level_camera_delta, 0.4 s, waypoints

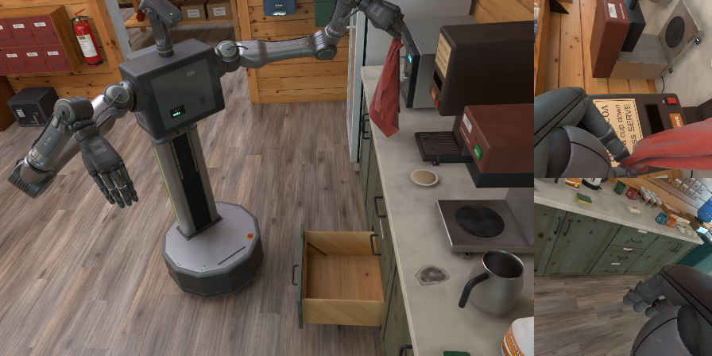R -490 700 874, 0 100 0, 63 0 -78, 114, tips 18 -13 147, 25 124 148, 5 125 149, -15 125 145, -33 123 122. L 440 571 1499, 67 70 26, -37 0 93, 0, tips 15 -44 149, 20 -61 149, 7 -53 75, -12 -51 66, -26 -50 61. Camera 1947, -6 63 78, 100 10 0

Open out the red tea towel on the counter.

R500500500500500500500 L501498510500496500500t503483495i503515495m500501500r500500500l501501501
